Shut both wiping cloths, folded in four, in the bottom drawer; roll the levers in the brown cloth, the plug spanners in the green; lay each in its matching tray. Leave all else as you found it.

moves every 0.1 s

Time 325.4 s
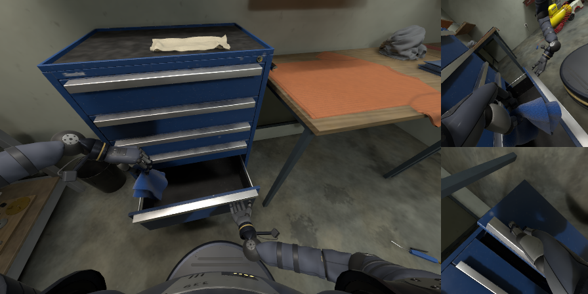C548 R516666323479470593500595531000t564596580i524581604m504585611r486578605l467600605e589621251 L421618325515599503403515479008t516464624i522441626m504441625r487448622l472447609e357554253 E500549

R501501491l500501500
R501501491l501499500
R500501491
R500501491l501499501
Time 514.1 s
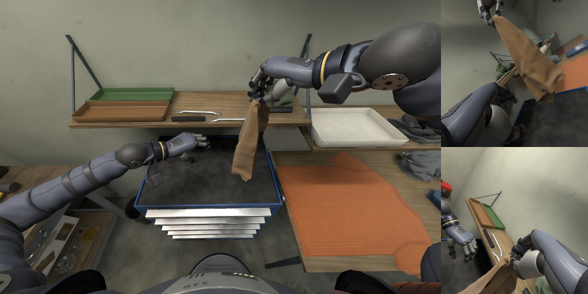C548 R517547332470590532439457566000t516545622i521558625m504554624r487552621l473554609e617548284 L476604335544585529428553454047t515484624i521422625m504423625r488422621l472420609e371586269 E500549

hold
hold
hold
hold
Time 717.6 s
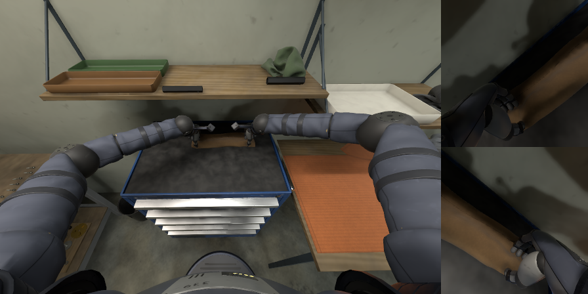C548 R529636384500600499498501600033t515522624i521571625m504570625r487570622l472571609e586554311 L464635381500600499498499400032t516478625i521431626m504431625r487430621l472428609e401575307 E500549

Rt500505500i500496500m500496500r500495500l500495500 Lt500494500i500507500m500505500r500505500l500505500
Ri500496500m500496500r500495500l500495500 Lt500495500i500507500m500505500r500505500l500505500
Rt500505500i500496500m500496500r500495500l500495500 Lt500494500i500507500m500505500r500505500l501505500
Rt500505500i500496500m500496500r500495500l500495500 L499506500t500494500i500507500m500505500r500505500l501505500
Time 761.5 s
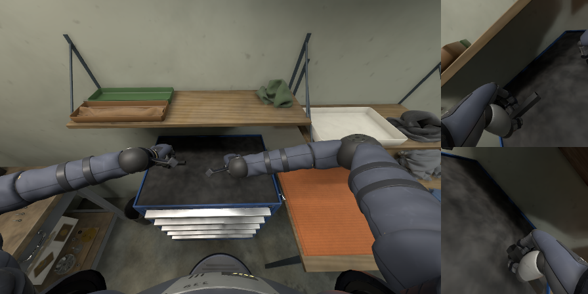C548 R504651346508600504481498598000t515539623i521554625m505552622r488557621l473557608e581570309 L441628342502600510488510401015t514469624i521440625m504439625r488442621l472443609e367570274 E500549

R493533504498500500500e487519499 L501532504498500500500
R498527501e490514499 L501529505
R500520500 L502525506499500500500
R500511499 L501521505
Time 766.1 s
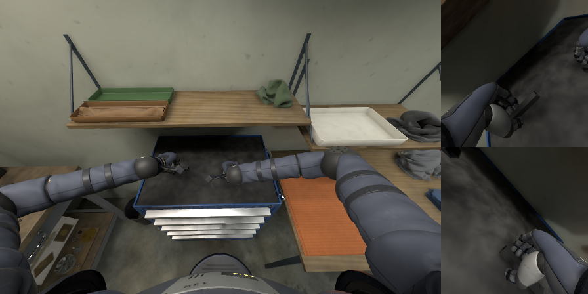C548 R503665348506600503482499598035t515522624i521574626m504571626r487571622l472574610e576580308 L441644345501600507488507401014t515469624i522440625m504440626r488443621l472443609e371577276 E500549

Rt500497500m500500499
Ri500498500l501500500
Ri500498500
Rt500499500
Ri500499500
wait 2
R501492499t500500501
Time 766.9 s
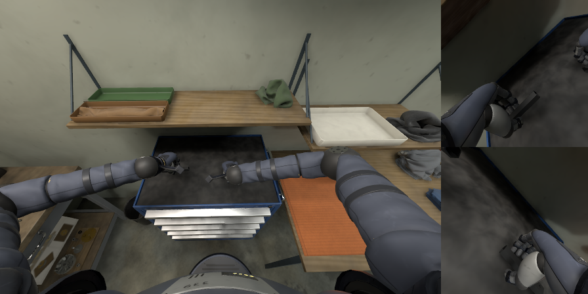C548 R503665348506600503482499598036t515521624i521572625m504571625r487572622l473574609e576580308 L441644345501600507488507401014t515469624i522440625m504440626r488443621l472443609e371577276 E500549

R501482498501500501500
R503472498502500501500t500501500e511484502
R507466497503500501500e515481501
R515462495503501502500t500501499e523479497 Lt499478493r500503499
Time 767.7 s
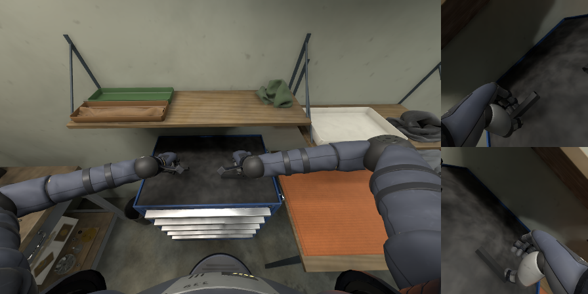C548 R515639344502599510484490598034t515522624i521572625m504571625r487572622l473574609e594565304 L441644345501600507488507401014t515469624i522440625m504440626r488443621l472443609e370577276 E500549

R525463494503501502500e529479483 L501500500
R522462494503501501500e526479483 L504500500
R519461494503501501500e524478483 L508499500
R518460494503501501500e520479483 L513500500
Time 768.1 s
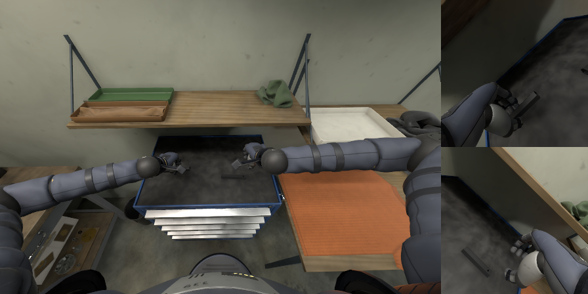C548 R525622342500599515486485598034t515522624i521572625m504571625r487572622l473574609e606556296 L443644345501600507488507401014t515469625i522440625m504440626r488443621l472443609e372578278 E500549

R517459493503501501500e520479482 L517500501
R516458495502501502500 L520501501499500500500
R515458497502501502500 L521501501
R514458500502500501500 L522502501
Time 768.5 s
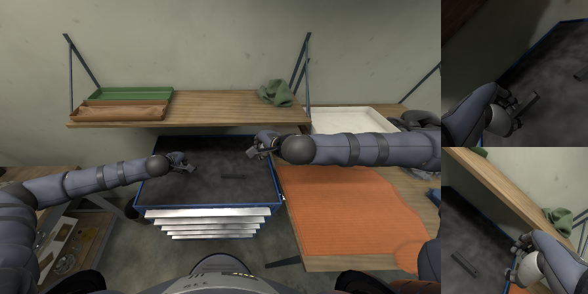C548 R531605340498598519488481597034t515522624i521572625m504571625r487572622l473574609e614547288 L450644345501600506488506401014t515469625i522440625m504440626r488443621l472443609e376580282 E500549

R513458502502499500500 L522503501499500500500e516506514
R512457505502499500500 L522504502e516505514
R510457508502499500500 L521504502
R509459512502498500500 L521505501499500500500
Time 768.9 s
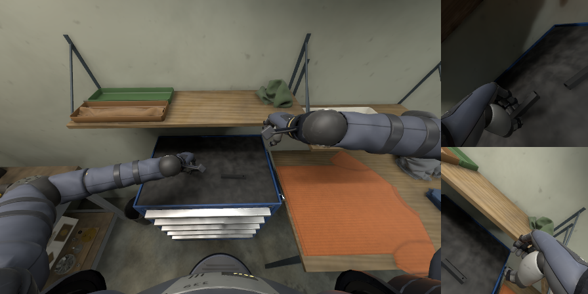C548 R537585342497597523486477596034t515522624i521572625m504571625r487572622l473574609e619540280 L461646346501600505488505401014t515469625i522440625m504440626r488443621l472443609e383584288 E500549

R507460517501497500500 L521506502
R506465525499496500500e498485499 L521507502
R505470532498495500500e493484505 L520508501499500500500
R504477537498495499500 L519509501
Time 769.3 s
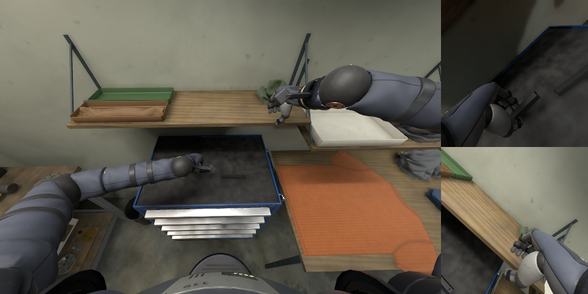C548 R539572350496597522482477596034t515522624i521572625m504571625r487572622l473574609e618534280 L468649347501600504488504401014t515469624i522440625m504440626r488443621l472443609e391588293 E500549

R504483540498495499500 L518512502
R505491544497493499500 L515514501
R504497546496492499500 L512516500499500500500
R502500543496492499500 L508517500
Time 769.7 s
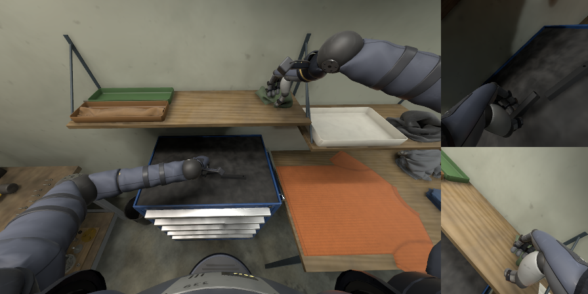C548 R541566370495599516471484594034t515522624i521572625m504571625r487572622l473574609e612533288 L476655347501600502488502401014t515469624i522440625m504440626r488443621l472443609e397593294 E500549

R500500537497492499500 L504516501e507505501
R500500529498494499500 L501514500
R500499521499496499500 L500510500
R501499511
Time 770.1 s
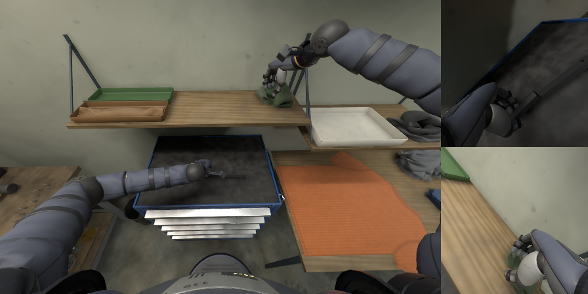C548 R542566383495599511462488592034t515522624i521572625m504571625r487572622l473574609e605533295 L477661347501600502488502401014t515469624i522440625m504440626r488443621l472443609e400595294 E500549

R501499503500499500500
L500499499
hold
hold
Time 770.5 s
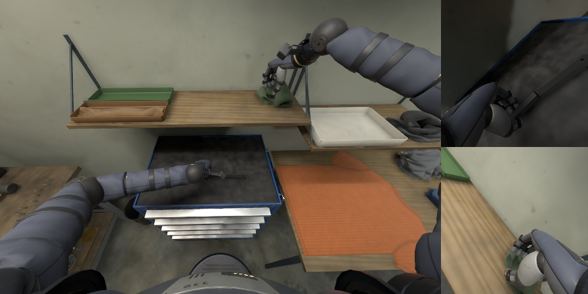C548 R542566384495599511461488591034t515522624i521572625m504571625r487572622l473574609e604534296 L477662347501600502488502401014t515469624i522440625m504440626r488443621l472443609e400595294 E500549

hold
L500500500
L500501500
L500502500499501500500
L500502500499502500500
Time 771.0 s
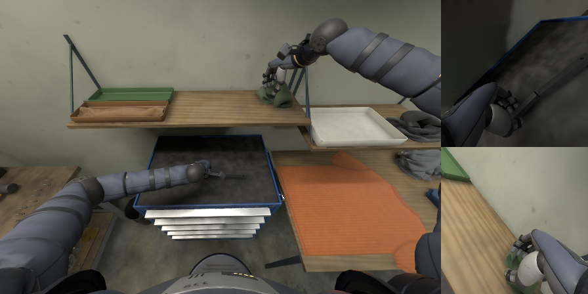C548 R542566384495599511461488591034t515522624i521572625m504571625r487572622l473574609e604534296 L477662347501600501487501401014t515469624i522440625m504440626r488443621l472443609e400595294 E500549

L500502501500502500500
L500503501
L500503500500502500500
L500503500
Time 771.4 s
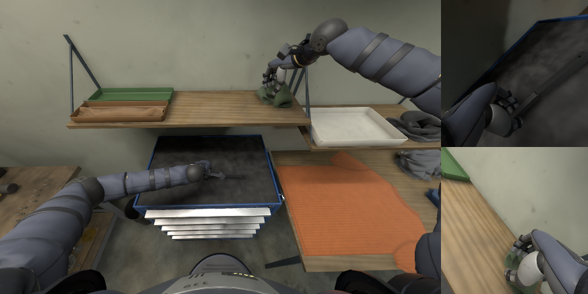C548 R542566384495599511461488591034t515522624i521572625m504571625r487572622l473574609e604534296 L477664348501600501484501401014t515469625i522440626m504440625r488443621l472443609e400595294 E500549

L500503500500502500500
L500503500
L500503500500502500500
L500503500
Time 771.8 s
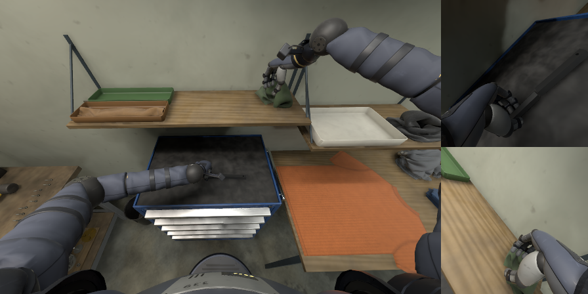C548 R542565384495599511461488591034t515522624i521572625m504571625r487572622l473574609e604534296 L477665348500600501482501402014t515469625i522439626m504440625r488444620l472443609e400595294 E500549

L500502501499501500500
L499502501
hold
Lt498478492i498513495r500501500
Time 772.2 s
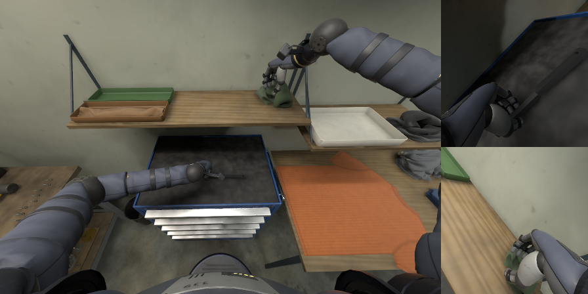C548 R542566384495599511461488591034t515522624i521572625m504571625r487572622l473574609e604534296 L477665348499600500481500402014t516469625i522439626m504440625r488444620l472443609e400595294 E500549

hold
hold
hold
Lt499489497i500507498m500503499r500501500
Lt500501500i501500500m500501500r500501500
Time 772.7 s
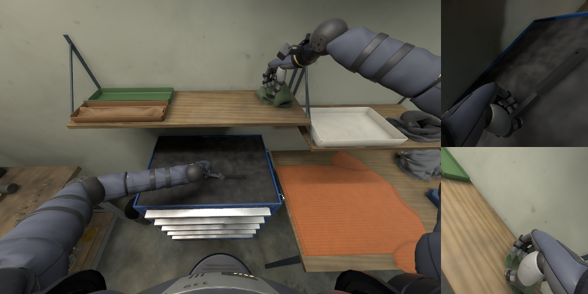C548 R542566384495599511461488591034t515522624i521572625m504571625r487572622l473574609e604534296 L477665348500600500481500402015t515470625i521439626m503440625r488443620l472443609e400595294 E500549

Lt500502500i500499500m500498500r500499500l500498500
Lt500502500i500497500m500497500r500497500l500497500
L500500500t500502500i500496500m500495500r500496500l500495500
Lt500506500i500492500m500492500r500490500l500491500
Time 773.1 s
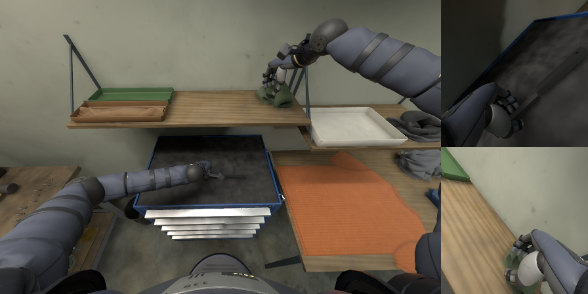C548 R542565384495599511461488591034t515522624i521572625m504571625r487572622l473574609e604534296 L477665348500600500481500402022t515473625i521435626m503436625r488440620l472439609e400595294 E500549

Li500492500m500493500r500490501l500490500
Lt500504500r500492501l500490500
Lt500501500i500499500m501498500
hold
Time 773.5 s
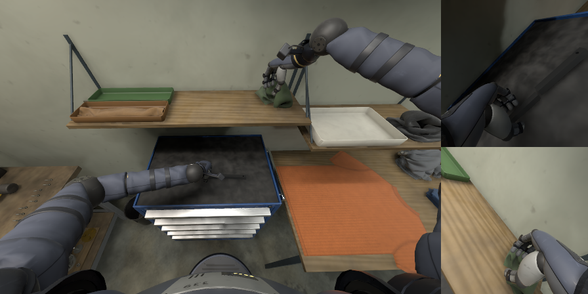C548 R542566384495599511461488591034t515522624i521572625m504571625r487572622l473574609e604534296 L477665348500600500481500402033t515478625i521429626m504430625r488430621l472428609e400595294 E500549

Lt500499500r500499500
hold
Ll501500500
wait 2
R499500500500498499500t500502500r500498500l500497500e499497500 L500496500501501500500
R499500501501497499500t500507499i500497500m500499500e499497500 L500491499t499500499
R498499501501495498500t500502500i500499500m499500500 L499486499501500500500t500499500
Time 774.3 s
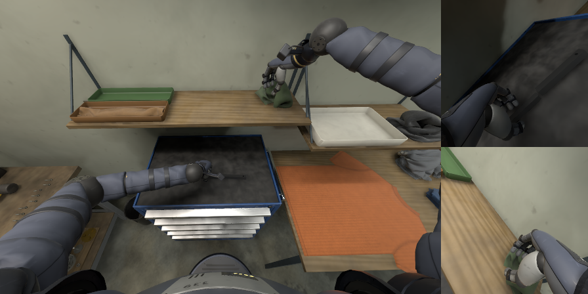C548 R541565385496599511459488590031t515525624i521571625m504571625r487570622l473572609e604533296 L477664348500600501481501402032t515477625i521430626m504430625r488430621l473428609e399595294 E500549

R498500500501494497500t500505499i500497500m500498500 L499483499502500499500
R498501501501492497500t500499500i500499500m500500501 L497482498503501499500
R498502501501491497500t500504499i500497500m500499500 L495481497504502499500e488490498
R498502501501491496500t500497501i500500501m500499500 L492480496505503499500
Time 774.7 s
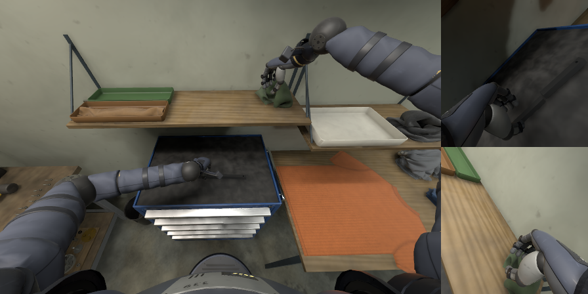C548 R541566385499599512448489585027t515527624i521568625m504571626r487570622l473571609e603533297 L476656347501600506479506402031t515476625i521430626m504430625r488430621l473428609e395592293 E500549

R498503501501491496500i500501500 L489481496505504499500
R498504501501491497500i500501500 L486483496505504499500
R497503501502492497500t500499500 L484483495505503498500
R498503501502492496500 L484484494506503498500
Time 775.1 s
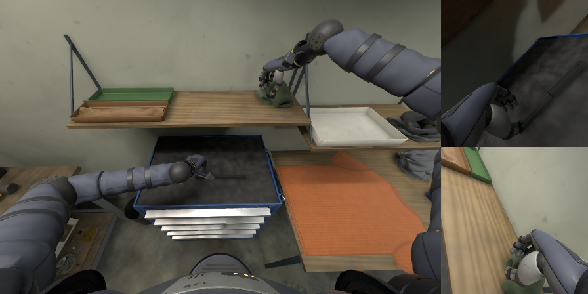C548 R540567386502599514438490578029t515525625i521569625m504569625r487570622l473571609e602535298 L471649346503599512475513404031t515476625i521430626m504430625r488430621l473428609e387588289 E500549

R498504501501491496500 L485485494506504499500
R498505501501491497500 L486486494506504498500
R498505502501491497500 L487486495506504498500
R499505502501491496500 L489487495506504498500
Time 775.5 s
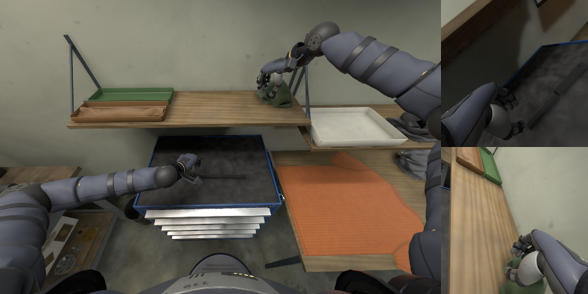C548 R539569387506598517427493568029t515525624i521569626m504569625r487570622l473571609e600536300 L465642344507597522469523408031t515476625i521430626m504430625r488430621l473428609e378584283 E500549

R499504501502491496500 L490488495506504498500
R500505501502492497500 L490489494506504497500
R500505501502492498500 L489489493506504497500
R500506500503491498500 L490489494506504498500
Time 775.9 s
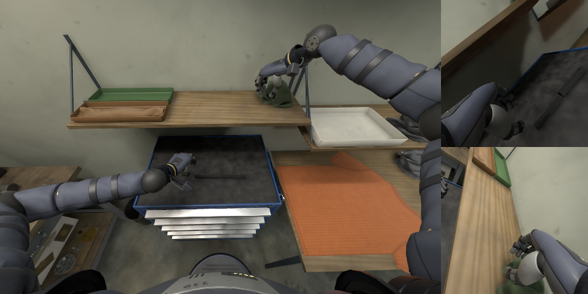C548 R539572387508598520419495558029t515525624i521569626m504569625r487570622l473571609e600538301 L460636342513594530465533412031t515476625i521430626m504430625r488430621l473428609e372581276 E500549

R500506500504491498500 L491490494506504498500
R500508501504491498500 L492492495505503497500e489491487
R500509502503492498500 L493493496505503498500
R501510503503492498500 L494495497504503499500
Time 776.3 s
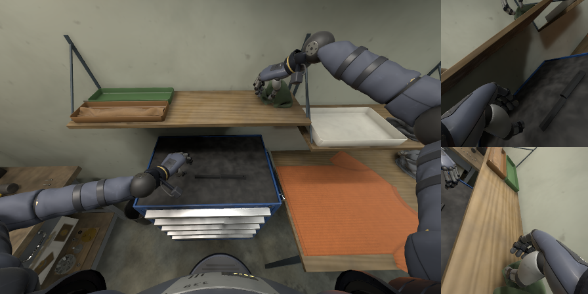C548 R539575388508596527411495546029t515525624i521569626m504569625r487570622l473571609e600541301 L457632340517591537462541417031t515476625i521430626m504430625r488430621l473428609e367578270 E500549

R501512503503491498500 L496496498503502499500
R501514504503492498500e499505501 L498498499
R501515506502494499500
R501514511
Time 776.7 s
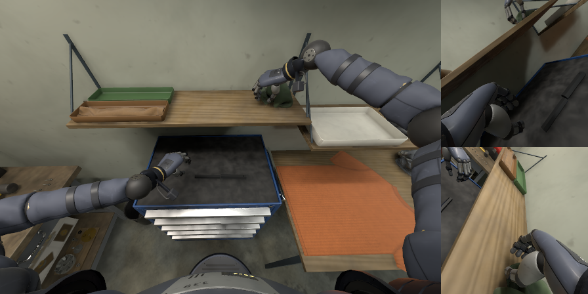C548 R540580390507595531407496536029t515525624i521569626m504569625r487570622l473571609e599544302 L456631339519590539461544419031t515476625i521430626m504430625r488430621l473428609e366577268 E500549

R500512515
R499507515
R500503512
R500500507
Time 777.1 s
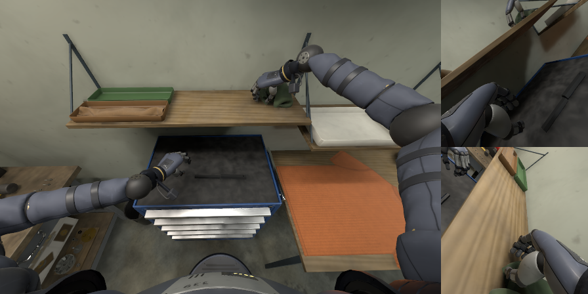C548 R540584396507595531406496535029t515525624i521569626m504569625r487570622l473571609e595546305 L456631339519590539461544419031t515476625i521430626m504430625r488430621l473428609e366577268 E500549

hold
hold
hold
R501500500
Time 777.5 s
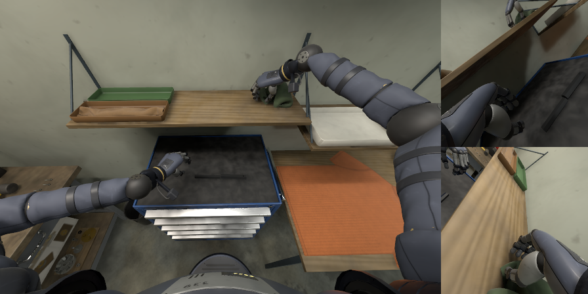C548 R540583397507595531406495535029t515525624i521569626m504569625r487570622l473571609e594546305 L456631339519590539461544419031t515476625i521430626m504430625r488430621l473428609e366577268 E500549

hold
hold
R500500501
R501501501
R502502502501499500500
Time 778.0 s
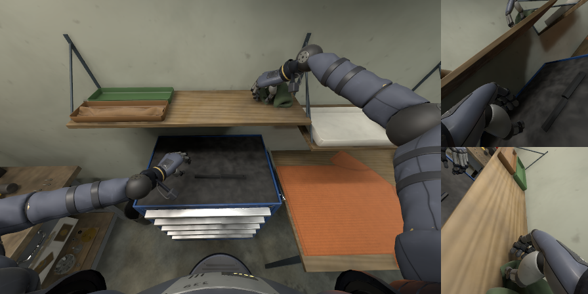C548 R540584397507595531406495535029t515525624i521569626m504569625r487570622l473571609e594546306 L456631339519590539461544419031t515476625i521430626m504430625r488430621l473428609e366577268 E500549

R502502503
R502502503500500499500
R501503503
R501502502
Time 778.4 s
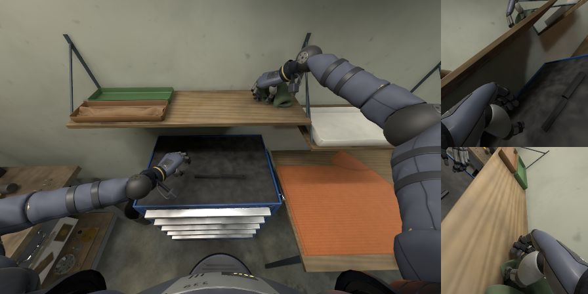C548 R541584398508594532406496535029t515525624i521569626m504569625r487570622l473571609e593547306 L456631339519590539461544419031t515476625i521430626m504430625r488430621l473428609e366577268 E500549

R501501501
R501501501
hold
hold
Rt500504500i500495500m500496500r500495500l500496500
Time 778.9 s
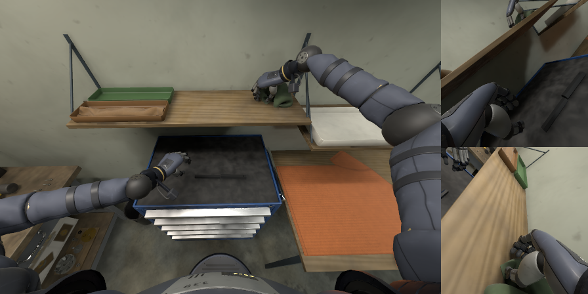C548 R541585399508594532406496535029t515525624i521569626m504569625r487570622l473571609e593547306 L456631339519590539461544419031t515476625i521430626m504430625r488430621l473428609e366577268 E500549

Rt500505500m500495500l500495500
Ri500494500m500495500r500494500l500495500
Rt500505500i500494500m500495500r500494500l500495500
R500502501t500504500i500494500m500495500r500494500l500494500
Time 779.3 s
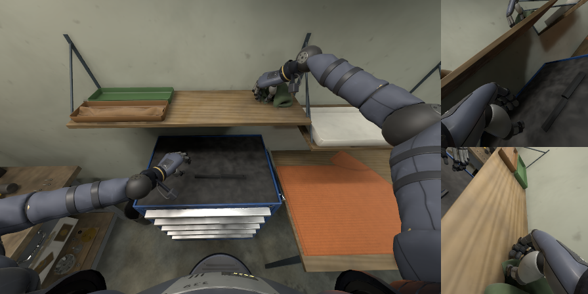C548 R541585399508594532406496535016t515531624i521561626m504562625r487562622l472564610e593547306 L456631339519590539461544419031t515476625i521430626m504430625r488430621l473428609e366577268 E500549

Rt500504500i500494500m500495500r500494500l500494500
R501501500t500505500i500493500m500495500r500494500l500494500
R501502500t500505500i500493499m500495500r500494500l500494500
Rt500505500i500492499m500495500r500494500l500494500
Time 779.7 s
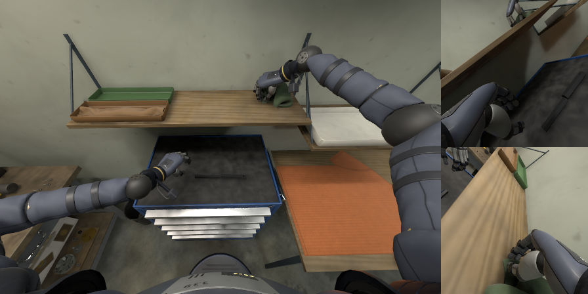C548 R541585399508594532406496535004t515536625i521555626m504556626r487554622l472557610e593547306 L456631339519590539461544419031t515476625i521430626m504430625r488430621l473428609e366577268 E500549

Rt500505500i500493499m500495500r500494499l500494500
Rt500505500i500494499m500494500r500494499l500494500
Rt500506500i500494499m500494500l501495499
Rt501508499m500494499
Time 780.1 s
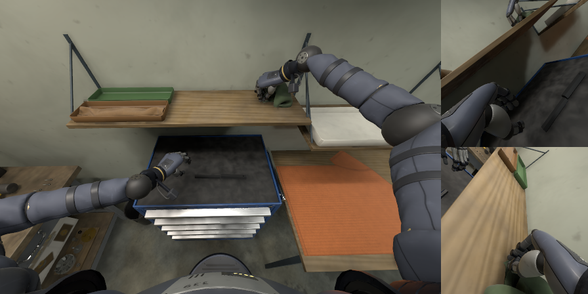C548 R541585399508594532406496535000t514538626i521551626m504551627r487548621l472549609e593547306 L456631339519590539461544419031t515476625i521430626m504430625r488430621l473428609e366577268 E500549

Rt501507498m500498498
Rt502511496i499493498m501497498
Rt503515495i499491497m501496498
hold
